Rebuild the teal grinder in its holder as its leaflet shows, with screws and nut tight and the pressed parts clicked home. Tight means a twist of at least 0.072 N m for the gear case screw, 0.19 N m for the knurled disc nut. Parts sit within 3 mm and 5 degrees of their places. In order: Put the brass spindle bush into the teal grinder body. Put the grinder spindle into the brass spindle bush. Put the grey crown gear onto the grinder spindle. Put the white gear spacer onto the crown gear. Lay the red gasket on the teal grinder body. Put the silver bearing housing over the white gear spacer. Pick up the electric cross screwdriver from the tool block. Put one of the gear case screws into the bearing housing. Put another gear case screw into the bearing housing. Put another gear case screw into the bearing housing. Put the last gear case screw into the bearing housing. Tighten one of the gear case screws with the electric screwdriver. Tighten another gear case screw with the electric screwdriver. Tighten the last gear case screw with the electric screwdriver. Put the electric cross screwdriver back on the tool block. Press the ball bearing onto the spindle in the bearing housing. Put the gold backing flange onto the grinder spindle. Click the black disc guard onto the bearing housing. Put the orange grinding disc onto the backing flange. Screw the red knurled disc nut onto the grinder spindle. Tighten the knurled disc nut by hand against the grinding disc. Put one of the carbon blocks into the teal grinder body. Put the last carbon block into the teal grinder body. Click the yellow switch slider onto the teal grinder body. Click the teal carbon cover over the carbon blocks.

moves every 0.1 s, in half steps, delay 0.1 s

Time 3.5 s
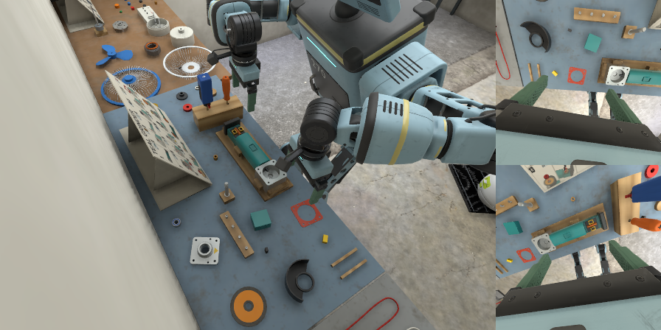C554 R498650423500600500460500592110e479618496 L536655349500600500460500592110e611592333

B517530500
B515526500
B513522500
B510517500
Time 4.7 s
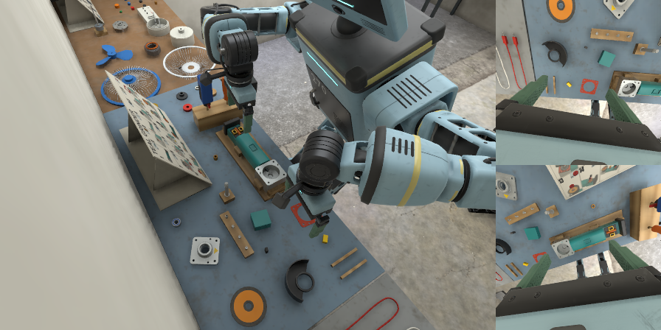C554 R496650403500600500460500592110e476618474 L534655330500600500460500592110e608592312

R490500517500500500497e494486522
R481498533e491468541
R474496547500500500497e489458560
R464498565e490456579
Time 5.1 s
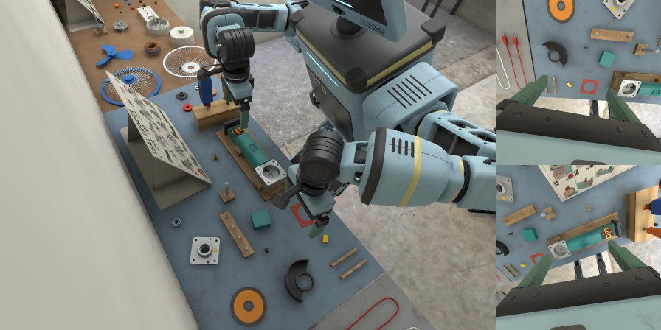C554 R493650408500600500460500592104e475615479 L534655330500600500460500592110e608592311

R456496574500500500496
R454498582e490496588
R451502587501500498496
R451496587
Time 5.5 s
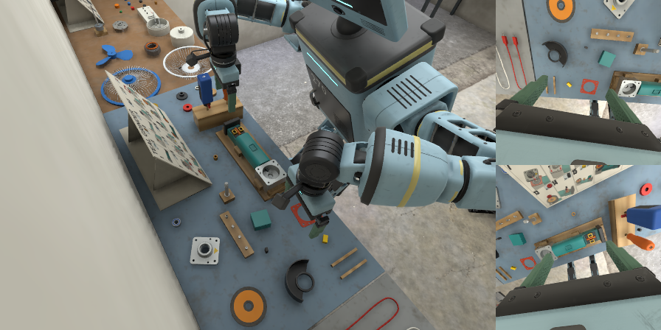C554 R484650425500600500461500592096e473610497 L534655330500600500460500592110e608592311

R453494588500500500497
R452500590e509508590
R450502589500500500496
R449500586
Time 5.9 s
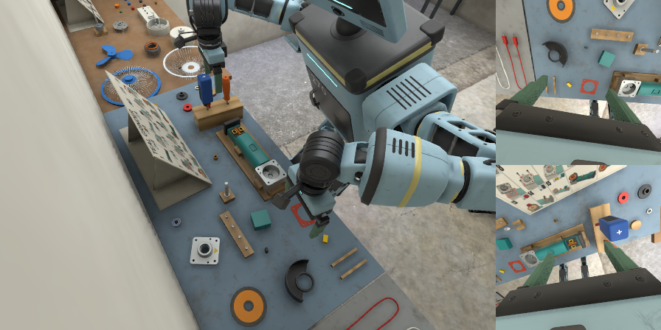C554 R473649444500600499460501592089e473612517 L534655330500600500460499592110e609592311

R451500587502500501496
R451496587
R451496587502500501496e526506565
R451498583
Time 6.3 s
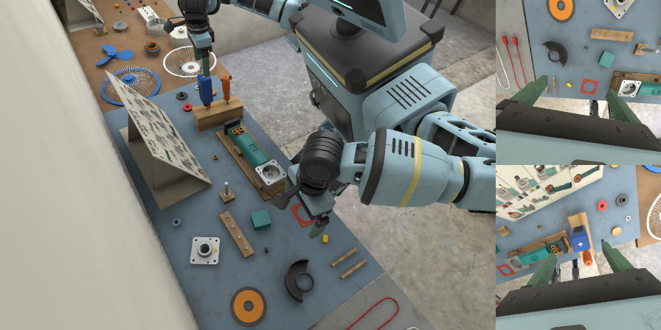C554 R462649463500600500460500592081e477616533 L534655330500600500460499592110e608592311

R451502580500500500494
R447512578
R443518578500500500492
R439524571
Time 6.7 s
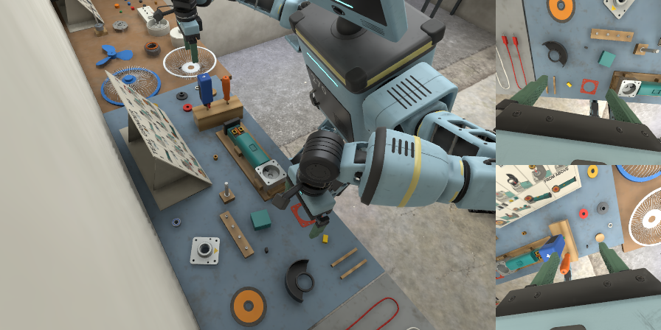C554 R451650480500600499460501592068e483618545 L534655330500600500460500592110e608592311

R436532565502500501494e513508521
R441544556
R449554550502502501495
R463570537
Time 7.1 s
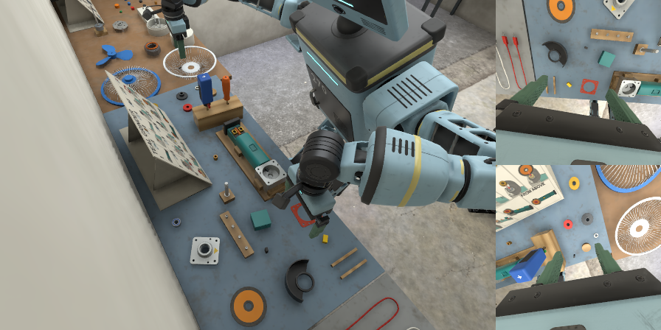C554 R440656493500600500460500592061e486621551 L534655330500600500460500592110e608592311

R472580526500500500495
R483590514
R492594507499500502496
R494594503e504524505
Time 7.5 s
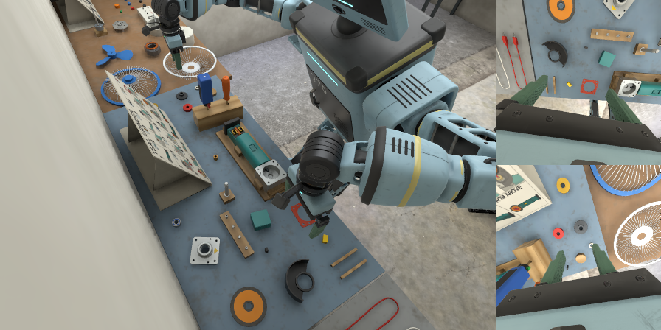C554 R433676499501600500460500592047e487627552 L534655330500600500460500592110e608592311

R494590503
R494578503
R495564504500500500497
R496542503500500500507
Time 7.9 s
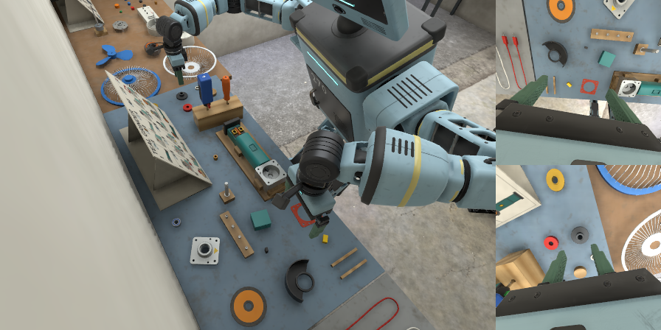C554 R432694500500600500460500592044e487632553 L534655330500600500460500592110e608591311

R499526502
R499512502
hold
R500500500
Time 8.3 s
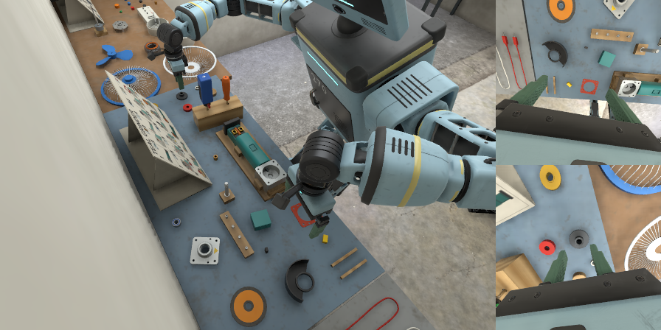C554 R432699500500600500460500592044e487635552 L534655330500600500460500592110e608591311

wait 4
L501500498502498501500
L502502497502492501500
L501504494503488504500
L502504492506482506500
L503506490508478507500
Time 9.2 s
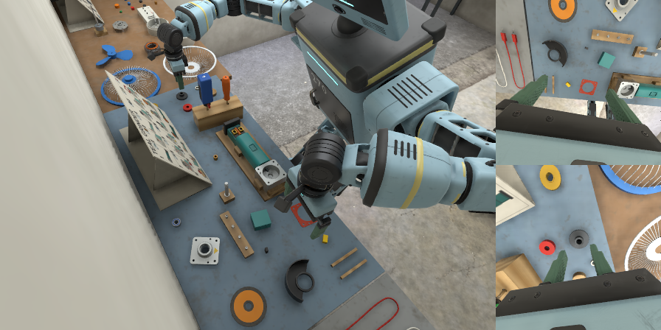C554 R432699500500600500460500592044e487635552 L534655329499600501457498590110e610593311

L501508489509472508500
L502510488511468509500e525522496
L501512487514464508500
L501514487517460510500
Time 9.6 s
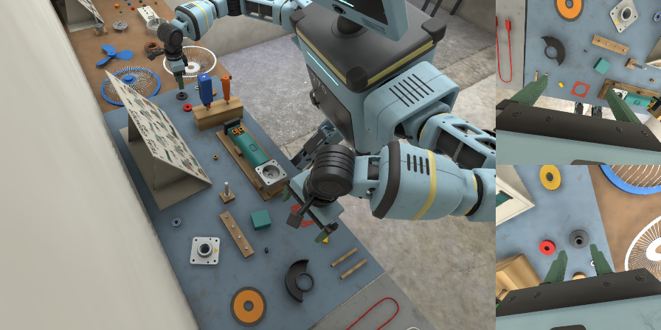C554 R432699500500600500460500592044e487635552 L534657326492599508439489578110e615597310

L500516488520456509500e533540494
Re500494500 L500520488525452509500
L496520491526450510500
L492522493529446509500e532556495
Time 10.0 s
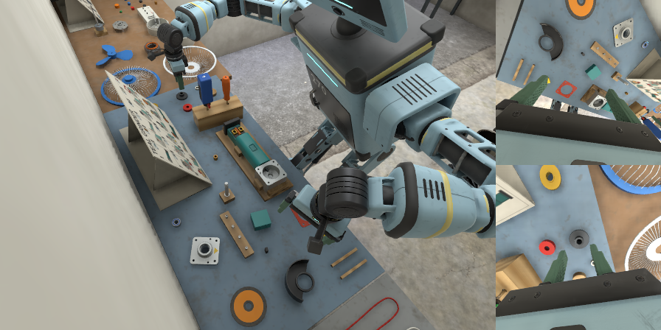C554 R432699500500600500460500592044e487635552 L534661324481596518419474552110e622606308

L489528499533446507500
L482526504540444506500
L479528509543444506500
L473530515546446503500
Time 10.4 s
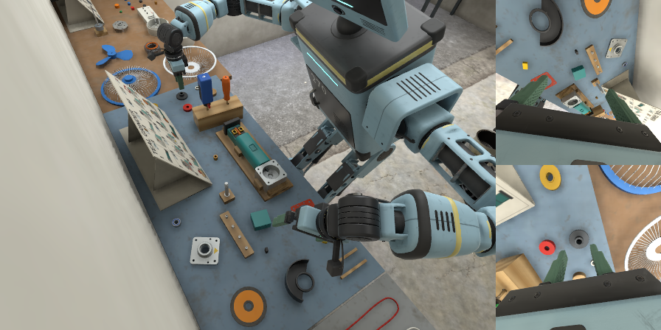C554 R432699500500600500460500592044e487634552 L532666323465589531408461507110e628620307

Re500500500 L467530523552448502500e507578504
L460528530556448499500e499594506
L450526541559452497500e486602508
L447528546559460492500
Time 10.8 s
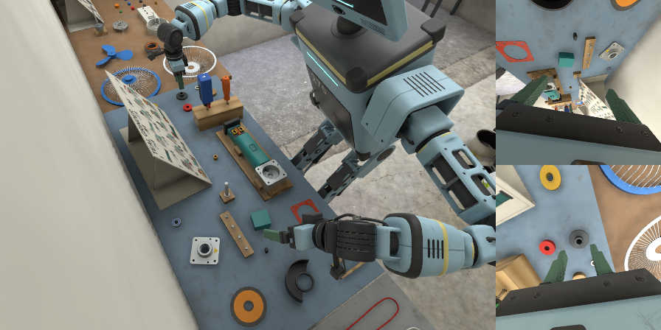C554 R432699500500600500460500592044e487634552 L525672328449574545416468457110e630637308

L446526552552474490500
L449524554540488490500
L453522559528500491500
L454518561521506491500
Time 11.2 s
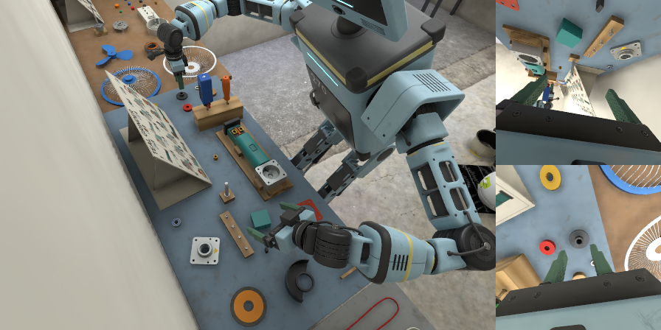C554 R432699500500600500460500592044e487634552 L515677337443559557426493433110e621656310

L453514572518512489500e423542510
L452510577511516488500
L451504583509518489500e412522510
L454500586504518489500e409512511
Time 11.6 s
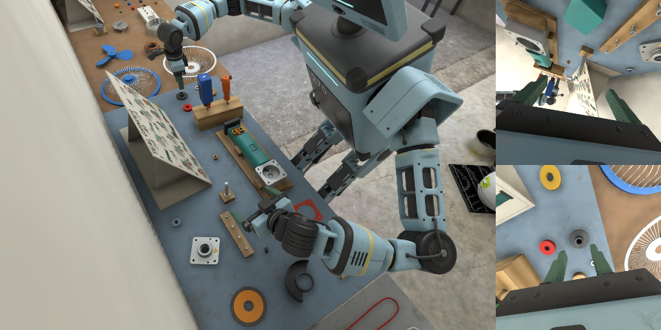C554 R432699500500600500460500592044e487634552 L504681354453553570421510440110e605666313

L457496588501520487500e405502513
L461494590496522486500e402494519
L465494591492522489500e404484520
L472494587488522489500e406474521
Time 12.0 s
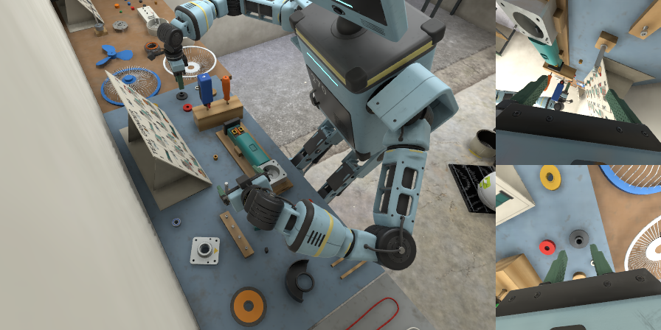C554 R432699500500600500460500592044e487634552 L494681373470556577414519452110e584667316

L476492583484522488500e407466523
L480492576478520490500e412460526
L484494569475518491500e415454528
L486494561474516490500e422446529
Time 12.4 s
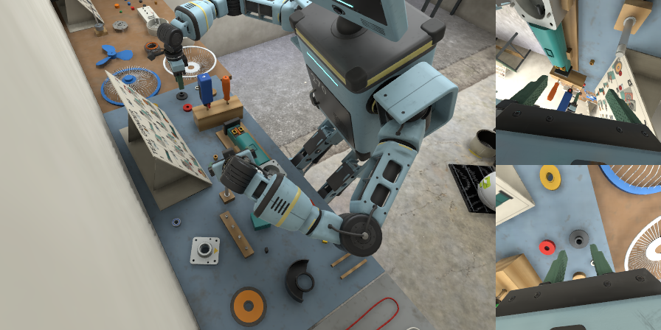C554 R432699500500600500460500592044e487634552 L489679391487567573409522464110e564660321

L488496550472514493500e429442533
L489496544469514494500e435440535
L492500535468512496500e442440534
L493500526467508498500e449440533
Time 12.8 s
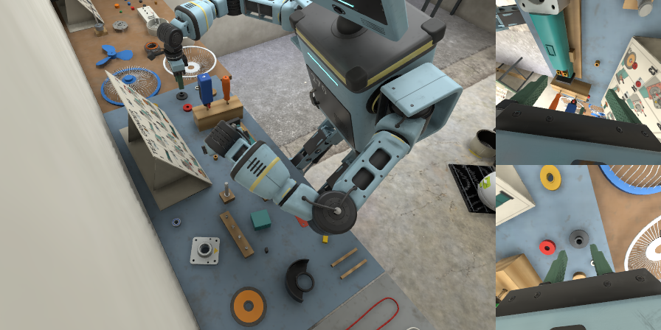C554 R432699500500600500460500592044e487634552 L486678403500581558407521471110e548648328

L492496518469506499500e455440535
L490496513469506499500e462442536
L490496506469504501500e467444534
L489496503469502501500
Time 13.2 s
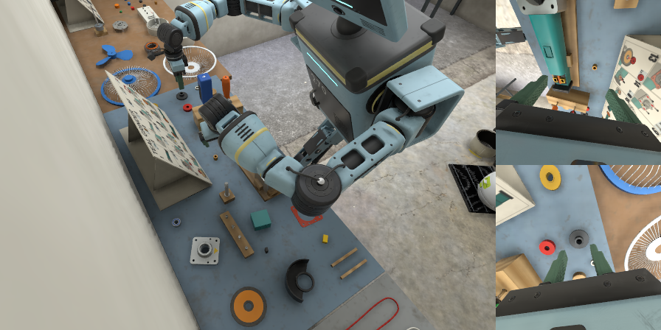C554 R432699500500600500460500592044e487634552 L484678407504592540406516471110e538636336

L490496497471500502500e478452531
L491494495475500504500
L491492492477500503500e486456524
L492496493480500503500
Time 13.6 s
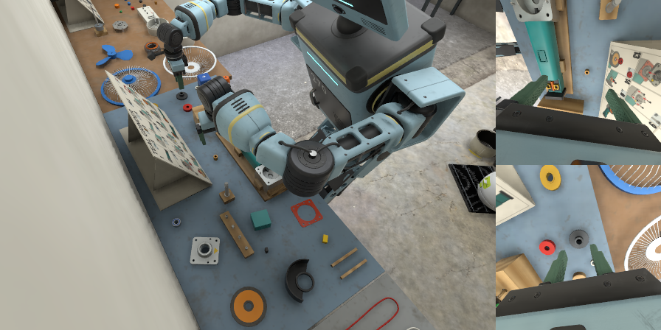C554 R431699500500600500460500592044e487634552 L482677407502599516405507470110e533625342

L491492495482500504500
L493494496485500503500e493474517
L496496495490498501500
L497496496495498502500
